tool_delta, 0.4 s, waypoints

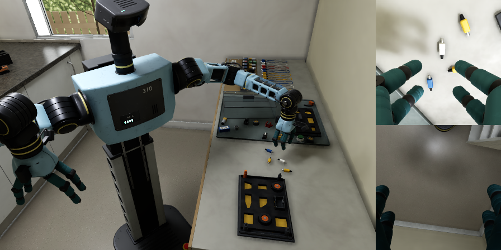R -348 479 424, 0 100 0, 100 0 -1, 112, tips 19 -66 131, 19 66 131, -19 66 131, -19 -66 131. L 385 777 933, 0 100 -2, -69 -1 -72, 37, tips 18 27 131, 19 -27 131, -19 -27 131, -19 27 131. Base. Camera 881, -3 58 82, 100 5 0

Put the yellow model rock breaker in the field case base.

R500500500500500500500i500500500m500500500r500500500 L462430501501499469501t500499500i500501500m500501499r500499500 B500500500
